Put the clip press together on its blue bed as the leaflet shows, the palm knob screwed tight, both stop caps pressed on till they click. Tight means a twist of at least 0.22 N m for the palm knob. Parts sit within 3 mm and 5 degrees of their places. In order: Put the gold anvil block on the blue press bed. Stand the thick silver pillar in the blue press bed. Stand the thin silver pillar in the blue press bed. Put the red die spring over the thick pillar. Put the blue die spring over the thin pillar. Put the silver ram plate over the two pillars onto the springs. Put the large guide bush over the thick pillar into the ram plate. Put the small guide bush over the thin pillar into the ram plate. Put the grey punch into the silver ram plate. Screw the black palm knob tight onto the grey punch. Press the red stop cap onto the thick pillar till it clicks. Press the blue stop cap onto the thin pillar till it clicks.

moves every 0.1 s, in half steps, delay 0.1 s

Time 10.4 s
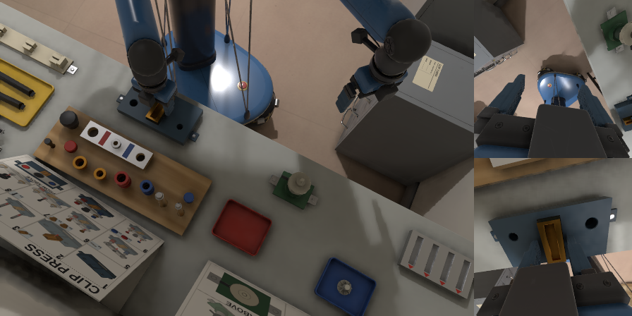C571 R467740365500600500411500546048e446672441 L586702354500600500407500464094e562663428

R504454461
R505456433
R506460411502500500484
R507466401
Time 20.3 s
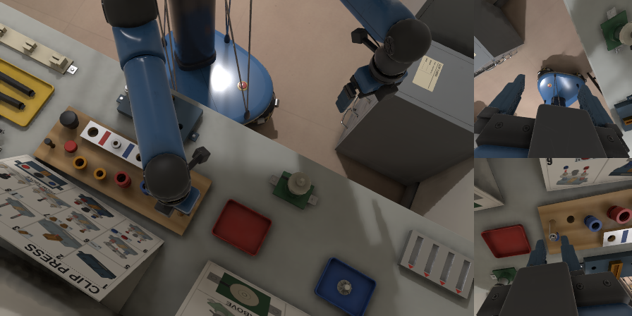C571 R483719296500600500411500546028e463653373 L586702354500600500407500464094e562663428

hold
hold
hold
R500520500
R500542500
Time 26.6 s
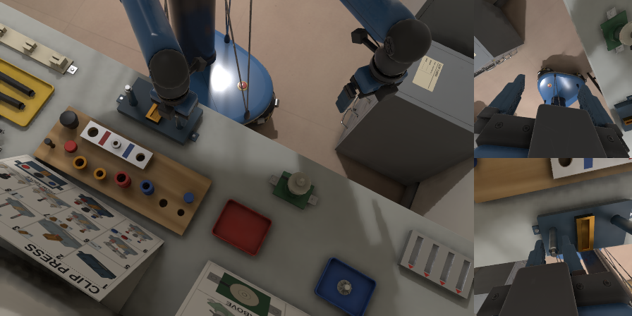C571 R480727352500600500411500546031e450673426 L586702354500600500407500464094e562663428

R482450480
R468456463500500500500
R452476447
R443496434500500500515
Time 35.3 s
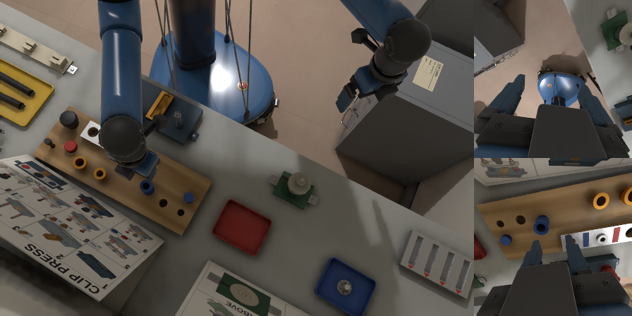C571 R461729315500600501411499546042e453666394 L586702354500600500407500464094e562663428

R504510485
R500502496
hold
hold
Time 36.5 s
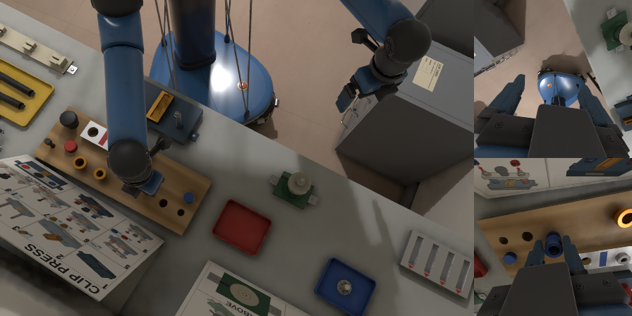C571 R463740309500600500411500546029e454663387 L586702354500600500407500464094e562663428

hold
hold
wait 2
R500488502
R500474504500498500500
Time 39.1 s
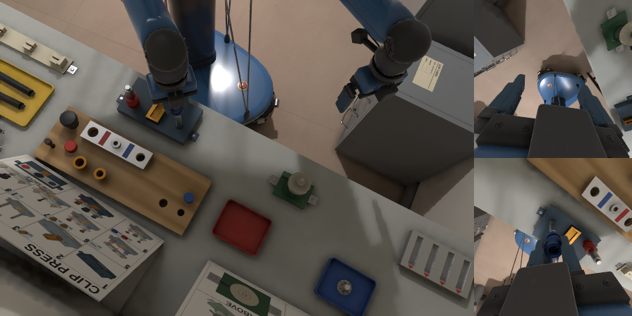C571 R480713352500600500404500470029e451673424 L586702354500600500407500464094e562663428

R500516500
R500516500
R500518500
R500522502
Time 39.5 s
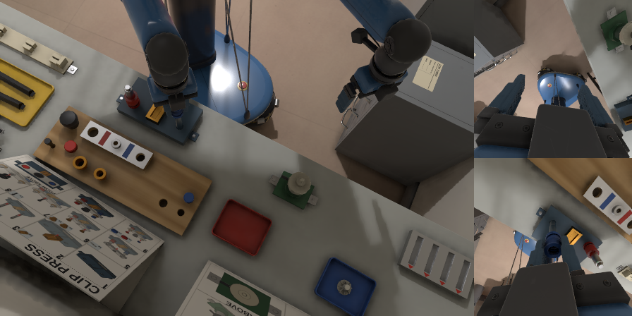C571 R480717352500600500405500470029e451673425 L586702354500600500407500464094e562663428

R500534502
R500548500
R500558500
R500562500
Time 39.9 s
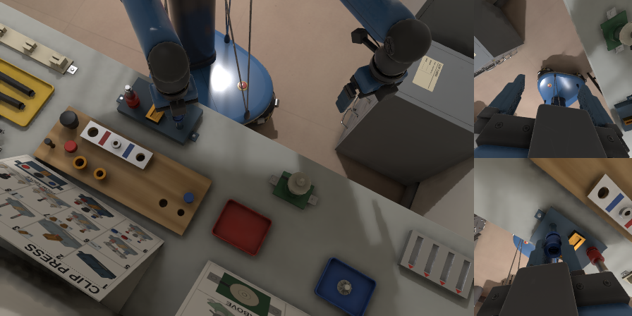C571 R480725352500600500405500470029e450673426 L586702354500600500407500464094e562663428

R500552500
R500536500
R500522500
R500512500
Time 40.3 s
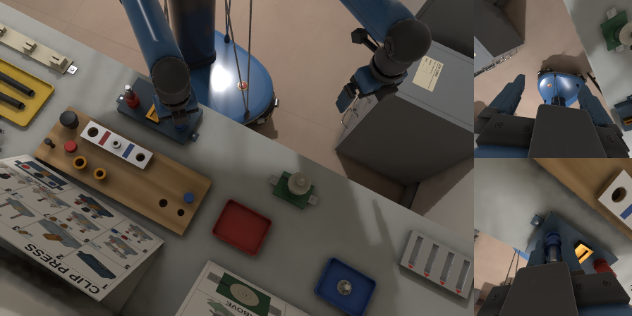C571 R480736352500600500405500470029e450673426 L586702354500600500407500464094e562663428

hold
R500500500
hold
hold
R498502502500500500516
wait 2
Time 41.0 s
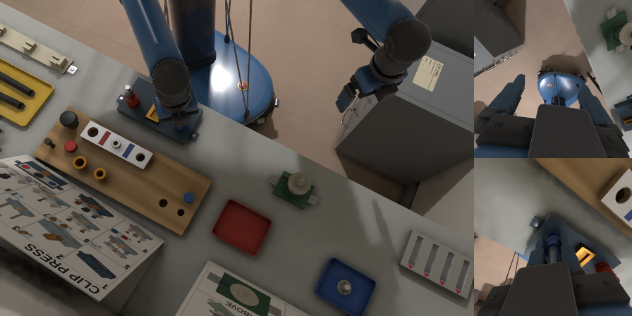C571 R480738352500600500405500470029e450673426 L586702354500600500407500464094e562663428

R500502500
hold
hold
R500486500
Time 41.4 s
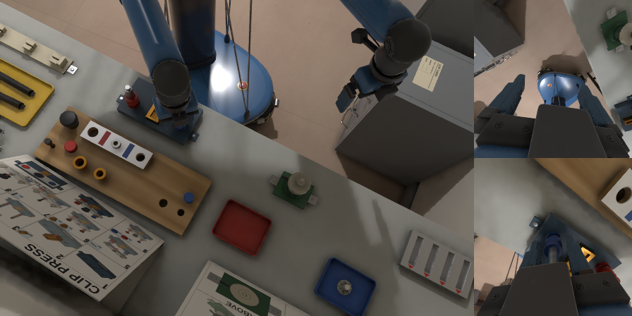C571 R480738352500600500405500470045e450673426 L586702354500600500407500464094e562663428

R500466502
R500452502
R500442500
R496438498500498500500
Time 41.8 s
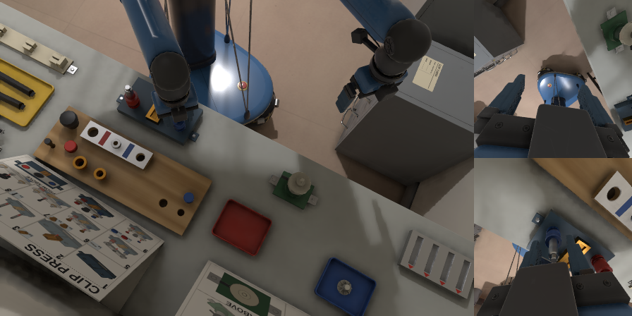C571 R480729352500600500405500470045e450673426 L586702354500600500407500464094e562663428

R487442495500494500500
R473454491502486500500
R456468485502474500500
R444486480500468500515
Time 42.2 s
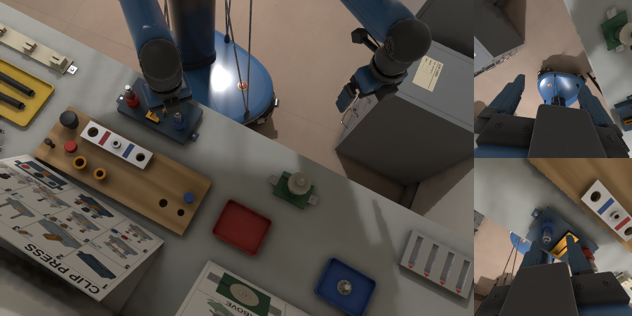C571 R475718350500600500409500459045e450673425 L586702354500600500407500464094e562663428

R435502477500464500500
R433514477500462502500
R433526477498462502500
R433536477498462502500
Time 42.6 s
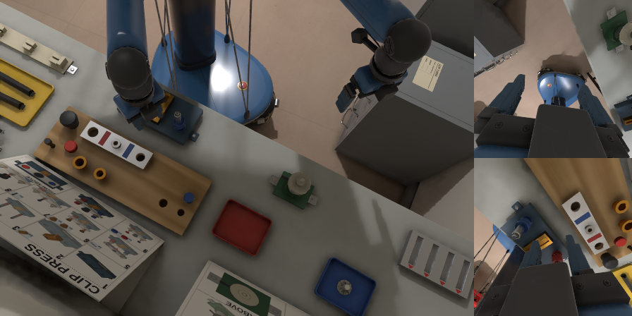C571 R462720345500600500422500438051e450673424 L586702354500600500407500464094e562663428

R433540477500462500500
R437542477500464500500
R441544478498466502500
R452540483498472502500
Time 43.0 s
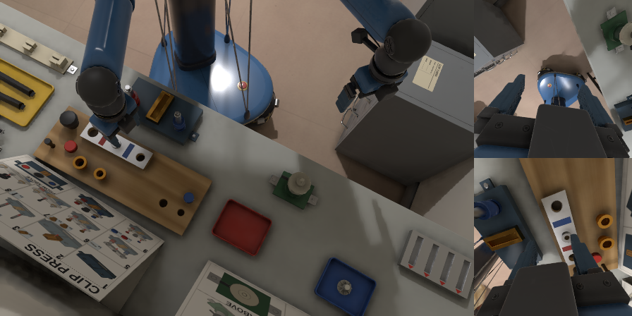C571 R446730339501600500445500416060e449672419 L586702354500600500407500464094e562663428

R467534490500480502500
R481524494500490502500
R494510497498496500500
hold
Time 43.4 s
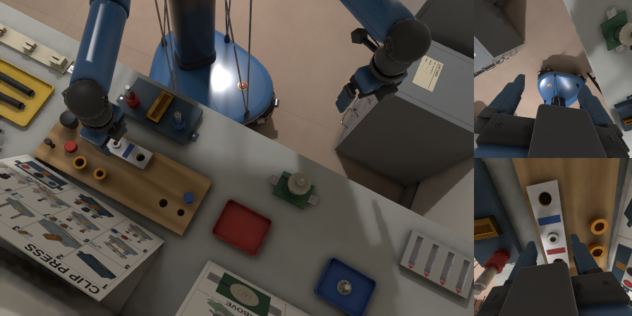C571 R441736338500600500454500411060e448672417 L586702354500600500407500464094e562663428

hold
R502518502
R502536502
R500538500
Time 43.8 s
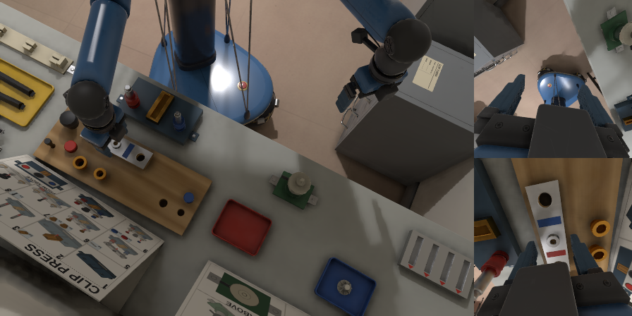C571 R441739338500600500454500411060e448672417 L586702354500600500407500464094e562663428

R500532498500500500478
R500522500
hold
R500502502
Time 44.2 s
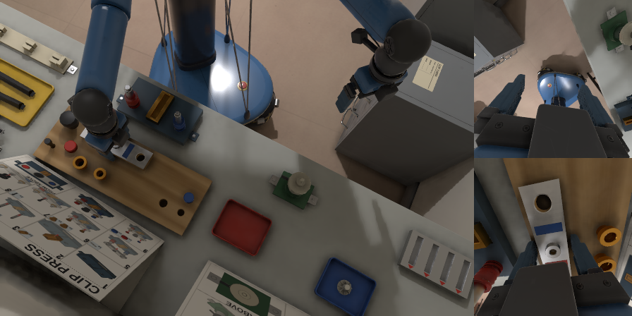C571 R441745338500600500454500411060e448672416 L586702354500600500407500464094e562663428

hold
R500500500
hold
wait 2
R500478500
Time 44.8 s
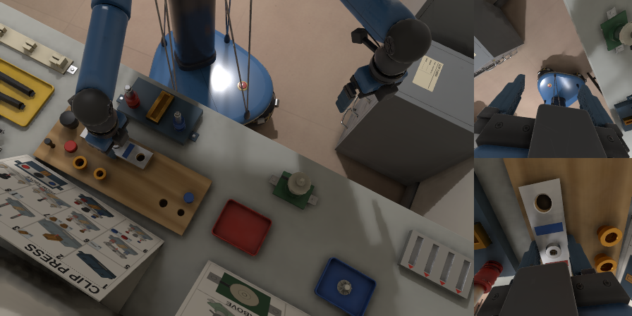C571 R441745338500600500454500411048e448672416 L586702354500600500407500464094e562663428

R502454504
R513436513
R527426523
R540422538
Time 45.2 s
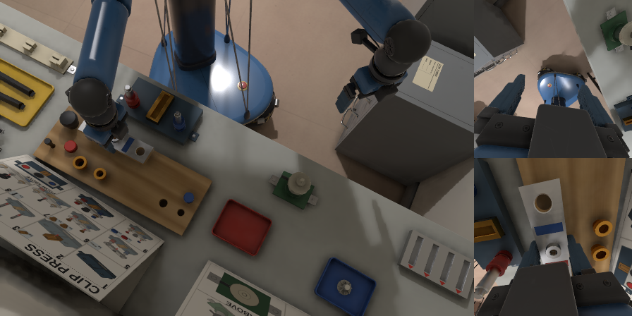C571 R444732340500600500454500411048e449673421 L586702354500600500407500464094e562663428

R552424549
R558434556
R558448556
R554468553
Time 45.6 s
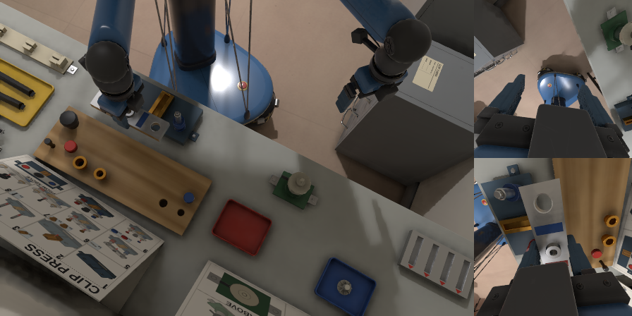C571 R455719351500600499454499411048e449673428 L586702354500600500407500464094e562663428

R549488547
R536504534
R522510522
R511508511
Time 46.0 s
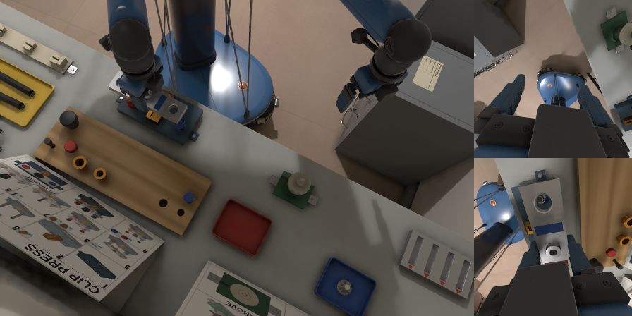C571 R464717359500600500454500411048e448673436 L586702354500600500407500464094e562663428

hold
hold
hold
R500504500
R500512502
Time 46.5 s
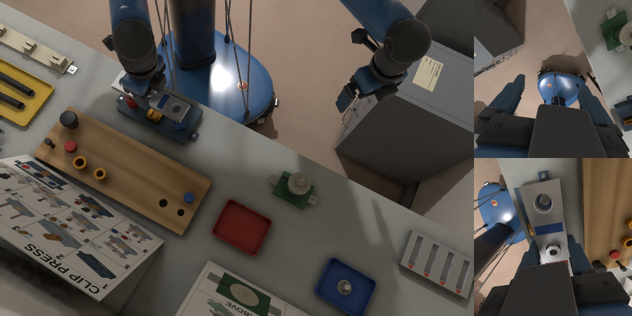C571 R465718360500600500454500411048e447672437 L586702354500600500407500464094e562663428

R500514502
R500514500
R500518500
R500520500
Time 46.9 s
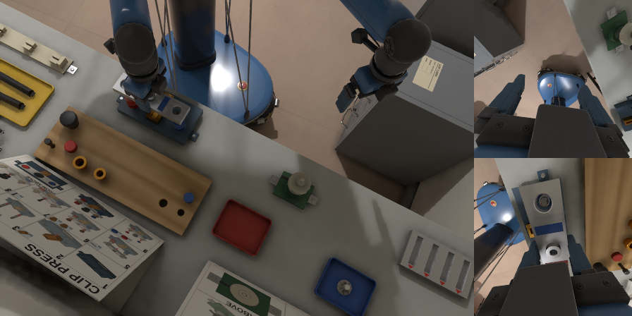C571 R465723360500600500454500411048e447672438 L586702354500600500407500464094e562663428

R500526502
R500530502
R500528502
R500524500
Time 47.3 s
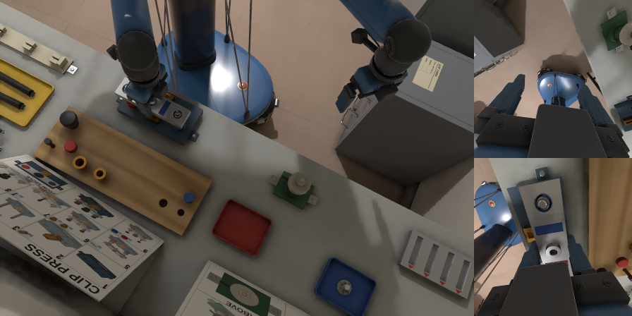C571 R465728360500600500454500411048e447672438 L586702354500600500407500464094e562663428

R500516500
R500510500
hold
hold
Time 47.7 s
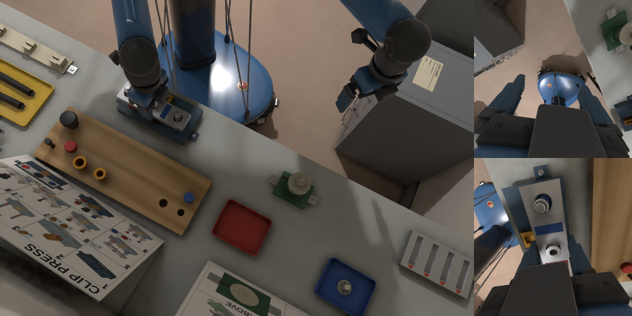C571 R465733360500600500454500411048e447672438 L586702354500600500407500464094e562663428

R500502502500500500514
R500502502500500500513
hold
hold
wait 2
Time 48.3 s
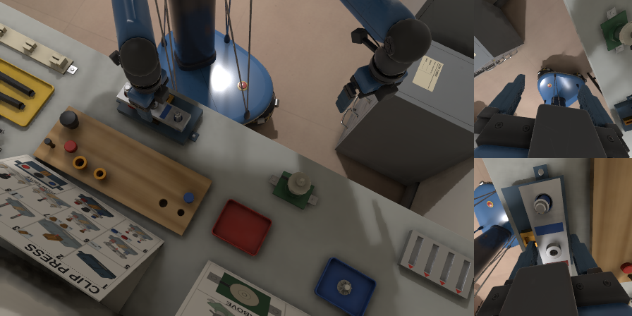C571 R465733360500600500454500411062e447672438 L586702354500600500407500464094e562663428

R500496500
R500476500
R498456498
R489456493500502500500
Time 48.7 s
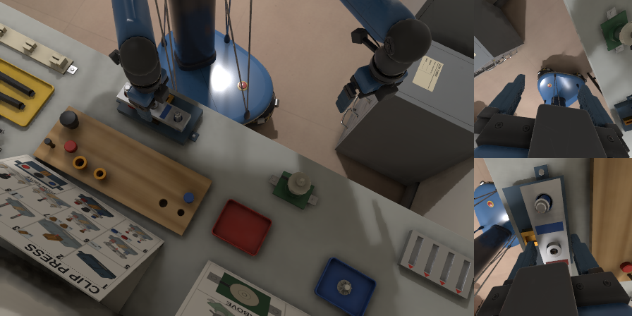C571 R465731360500600500454500411061e447672438 L586702354500600500407500464094e562663428

R478466484500504500500
R460478468500506500500
R443488454500510500485
R432500447502512500500
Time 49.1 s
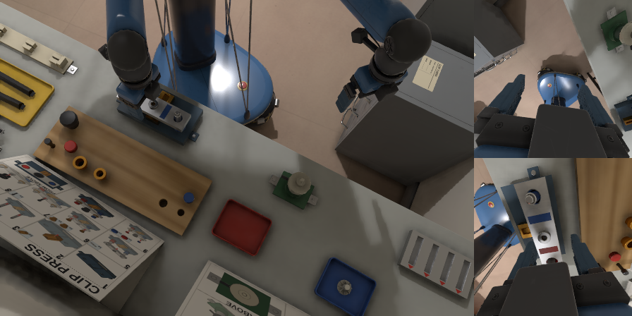C571 R460723356500600499451500413061e448673435 L586702354500600500407500464094e562663428

R425508442500512502500
R423514440500512502500
R425520442500514502500
R425524442498514502500
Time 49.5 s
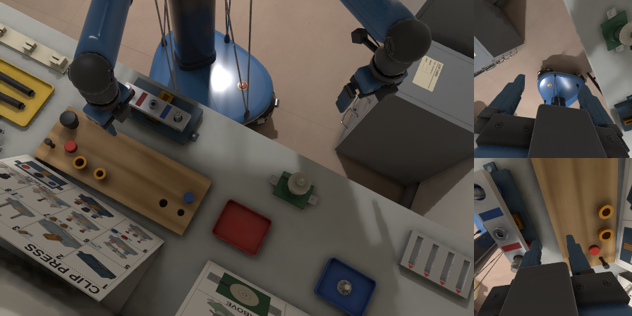C571 R444725344501600500444501417046e449673423 L586702354500600500407500464094e562663428

R425526442498512500500
R428528443500512500500
R434530449500510502500
R454530463498508502500
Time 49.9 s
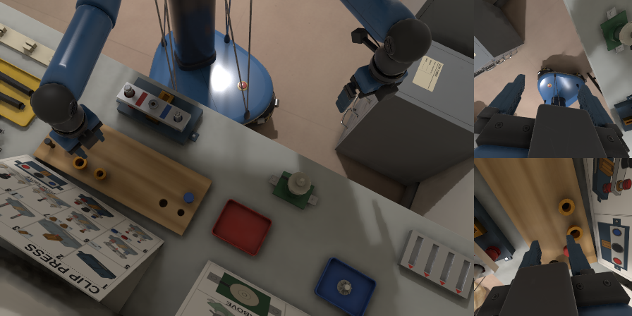C571 R425731329501600501435501424046e444670405 L586702354500600500407500464094e562663428

R474526479
R489514491
hold
R500500500
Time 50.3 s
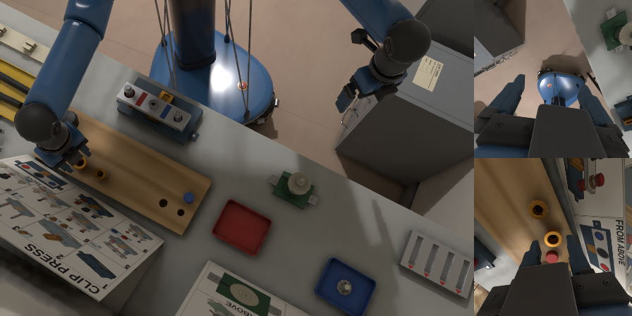C571 R420736325500600500433500426046e442669402 L586702354500600500407500464094e562663428

R500500500500502500500
hold
hold
hold
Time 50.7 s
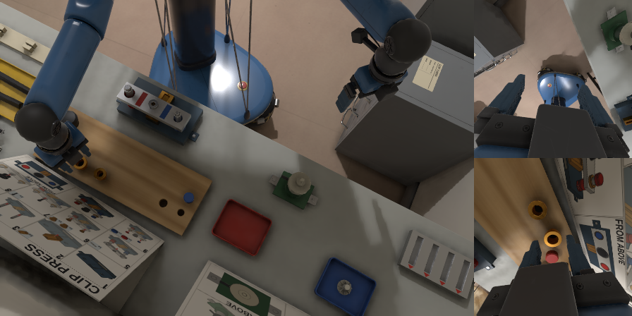C571 R420736325500600500432500426046e442669402 L586702354500600500407500464094e562663428

hold
R502510500
R502520500
R502522500
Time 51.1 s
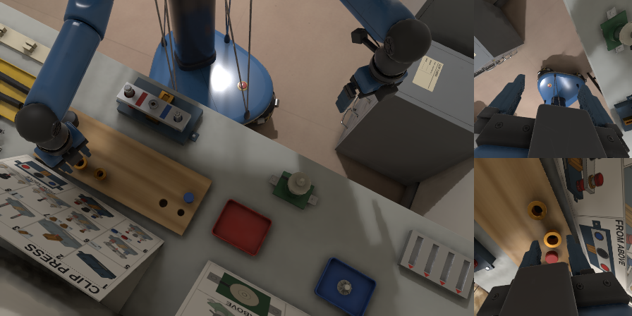C571 R420738325500600500432500426046e442669401 L586702354500600500407500464094e562663428

R500518500500500500478
R500512500
R500506500
hold
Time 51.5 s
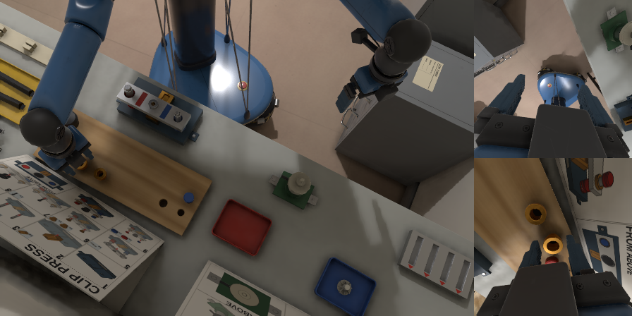C571 R420741325500600500432500426046e442668401 L586702354500600500407500464094e562663428

hold
R500500502
hold
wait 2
R500482502
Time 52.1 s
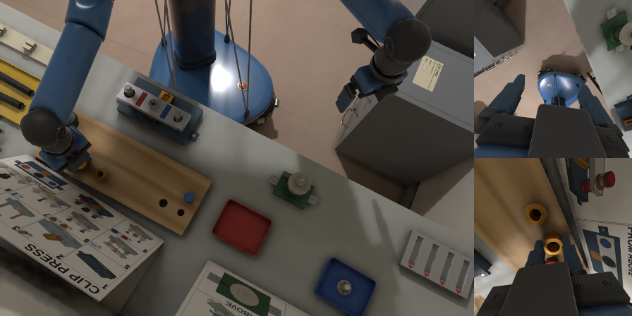C571 R420742325500600500432500426032e442668401 L586702354500600500407500464094e562663428

R503464506
R512452519
R526444535
R540442558
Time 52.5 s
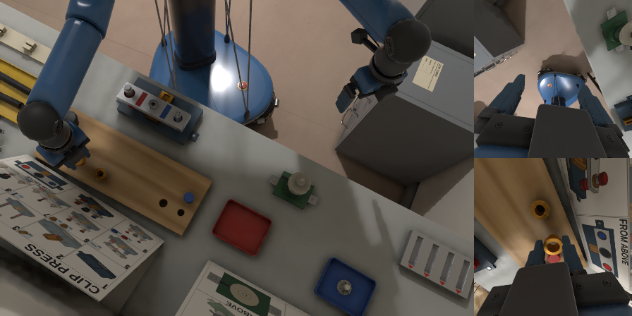C571 R422733328500600500432500427032e444670407 L586702354500600500407500464094e562663428

R550446575
R555450583
R557454584
R557458584
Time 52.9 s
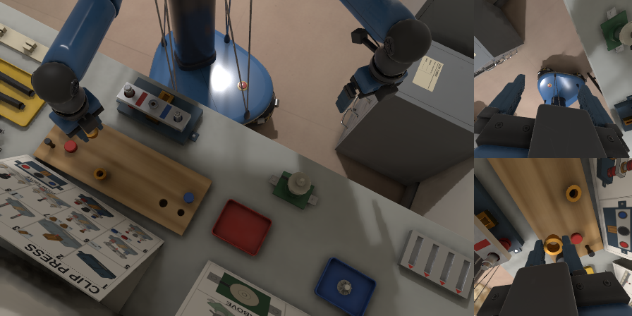C571 R432723342500600499432499427032e448673420 L586702354500600500407500464094e562663428

R555462585
R553472581
R548486573
R536498552
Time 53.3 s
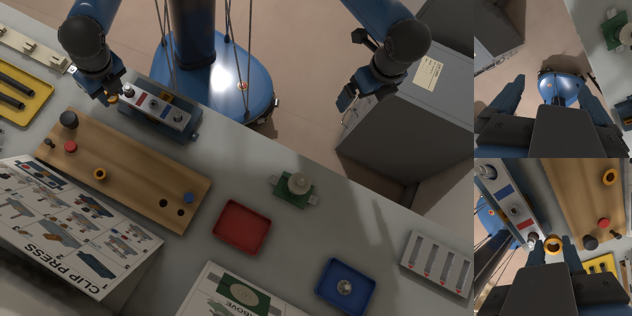C571 R444714360500600500432499427032e450672438 L586702354500600500407500464094e562663428

R522506532
R510506515
hold
hold
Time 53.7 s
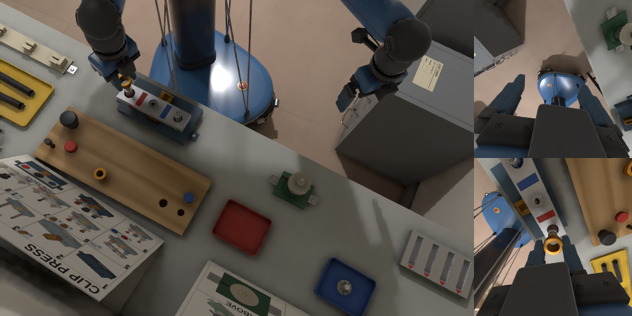C571 R449715368500600500432500426032e450671447 L586702354500600500407500464094e562663428

R500500500
hold
hold
R500508500
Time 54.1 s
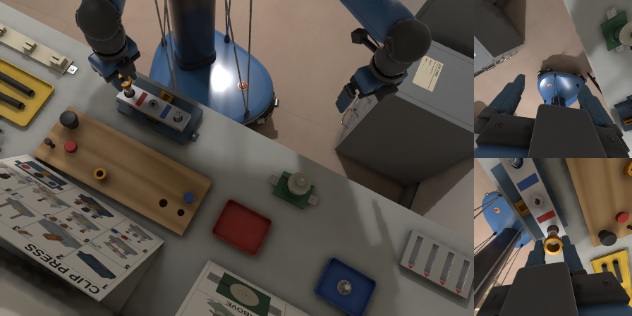C571 R449715368500600500432500426032e450671447 L586702354500600500407500464094e562663428

R500516500
R500516500
R500514500
R500516502
